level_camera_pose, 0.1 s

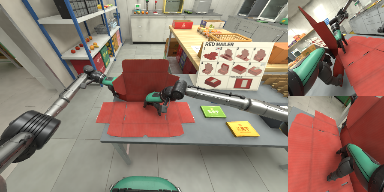R 39 448 323, -1 100 1, -85 -1 53, 60, tips 14 -7 124, 14 93 127, 6 45 63, -10 43 56, -22 41 51. L -127 412 405, 46 88 -14, -88 47 10, 41, tips 15 -9 117, 15 -85 118, 6 -43 74, -10 -40 66, -21 -39 60. Base. Head 2 36. Camera 463, 0 72 69, 100 0 0
R510612331499600501415499553060t500500500i500500500m500500500r500500500l500500500 L468603351546588486412547510041t500500500i500500500m500500500r500500500l500500500 B500500500 E500500

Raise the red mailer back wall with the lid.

R511617330500600499416501554046t502522502i502486501l501500501 L468604352545588487413547514041i501500500m500499500r500500501
